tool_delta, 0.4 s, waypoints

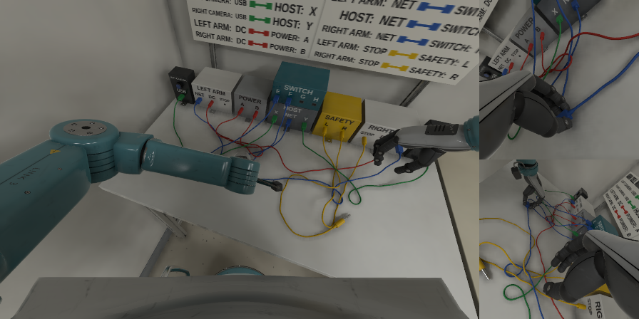R 358 375 247, 0 100 0, -76 0 65, 28, tips 15 25 124, 24 68 125, 6 69 125. L 6 531 298, -5 100 0, 3 0 -100, 10, tips 15 -34 124, 24 -59 126, 7 -60 125. Base. Head 0 55. Camera 547, 0 82 57, 100 0 0

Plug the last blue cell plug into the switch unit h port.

R500500500500500500501t500500500i500501500m500500500 L498500460502500530490t503473489i497514495m499511495 B500500500
